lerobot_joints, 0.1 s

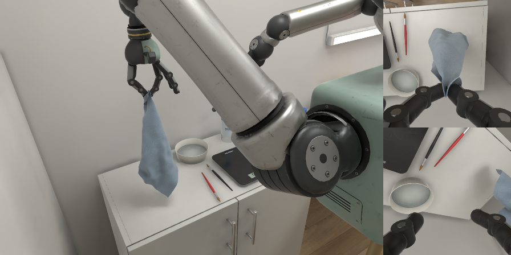R joints 124 24 -117 104 -42 20 54, 556 25 1078, 16 43 -89, -60 76 26, 52, tips 0 -36 145, 23 102 129, 0 34 147, -23 102 129. L joints 150 28 -143 86 -81 51 28, 546 308 1220, 1 -1 -100, 15 99 0, 0, tips 0 9 145, 23 -77 145, 0 -7 147, -23 -78 145. Torso joints 728. Camera -175 542 1510, 78 -39 -49, -48 -88 -5
{"right_j1.pos": 124.0, "right_j2.pos": 23.9, "right_j3.pos": -116.9, "right_j4.pos": 104.2, "right_j5.pos": -41.6, "right_j6.pos": 20.3, "right_j7.pos": 54.0, "right_grip.pos": 41, "right_thumb_x.pos": 0.0, "right_thumb_y.pos": -35.5, "right_thumb_z.pos": 145.1, "right_index_x.pos": 23.0, "right_index_y.pos": 102.5, "right_index_z.pos": 128.9, "right_middle_x.pos": 0.0, "right_middle_y.pos": 34.0, "right_middle_z.pos": 146.9, "right_ring_x.pos": -23.0, "right_ring_y.pos": 102.4, "right_ring_z.pos": 129.0, "left_j1.pos": 150.4, "left_j2.pos": 27.9, "left_j3.pos": -143.2, "left_j4.pos": 85.6, "left_j5.pos": -80.5, "left_j6.pos": 50.9, "left_j7.pos": 28.3, "left_grip.pos": 0, "left_thumb_x.pos": 0.0, "left_thumb_y.pos": 9.0, "left_thumb_z.pos": 144.8, "left_index_x.pos": 23.0, "left_index_y.pos": -77.0, "left_index_z.pos": 144.8, "left_middle_x.pos": 0.0, "left_middle_y.pos": -7.0, "left_middle_z.pos": 146.9, "left_ring_x.pos": -23.0, "left_ring_y.pos": -77.6, "left_ring_z.pos": 145.4, "t1.pos": 728.3}

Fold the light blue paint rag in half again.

{"right_j1.pos": 122.2, "right_j2.pos": 23.1, "right_j3.pos": -118.1, "right_j4.pos": 102.7, "right_j5.pos": -35.9, "right_j6.pos": 19.8, "right_j7.pos": 46.7, "right_grip.pos": 42, "right_thumb_x.pos": 0.0, "right_thumb_y.pos": -35.7, "right_thumb_z.pos": 145.1, "right_index_x.pos": 23.0, "right_index_y.pos": 102.5, "right_index_z.pos": 128.8, "right_middle_x.pos": 0.0, "right_middle_y.pos": 34.4, "right_middle_z.pos": 146.9, "right_ring_x.pos": -23.0, "right_ring_y.pos": 102.5, "right_ring_z.pos": 128.8, "left_j1.pos": 150.4, "left_j2.pos": 27.9, "left_j3.pos": -143.2, "left_j4.pos": 85.6, "left_j5.pos": -80.5, "left_j6.pos": 50.9, "left_j7.pos": 28.3, "left_grip.pos": 0, "left_thumb_x.pos": 0.0, "left_thumb_y.pos": -7.8, "left_thumb_z.pos": 136.4, "left_index_x.pos": 23.0, "left_index_y.pos": -77.8, "left_index_z.pos": 144.4, "left_middle_x.pos": 0.0, "left_middle_y.pos": 19.1, "left_middle_z.pos": 132.1, "left_ring_x.pos": -23.0, "left_ring_y.pos": -77.4, "left_ring_z.pos": 145.4, "t1.pos": 728.5}
